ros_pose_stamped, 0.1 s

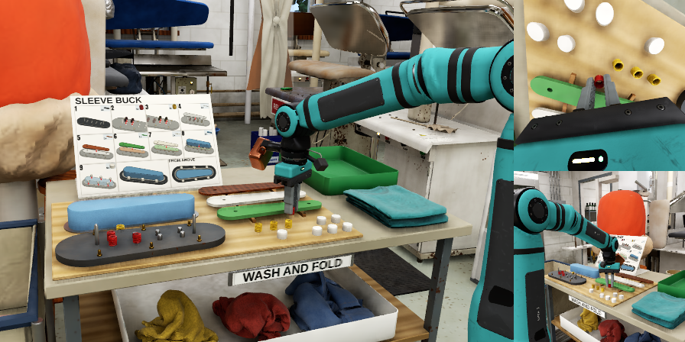R 596 -125 47, 0 0 -100, -8 100 0, 17. Base. Camera -37 863 490, 58 -76 -29, -79 -61 4
pose: {position: {x: 0.5955, y: -0.1250, z: 0.0473}, orientation: {x: 0.040, y: -0.999, z: 0.000, w: 0.002}}
gripper: {position: 0.0170}
base: {forward: 0.0000, left: 0.0000, turn_left: 0.000}

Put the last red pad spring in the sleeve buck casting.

pose: {position: {x: 0.6144, y: -0.0875, z: 0.0929}, orientation: {x: 0.041, y: -0.999, z: 0.001, w: 0.002}}
gripper: {position: 0.0101}
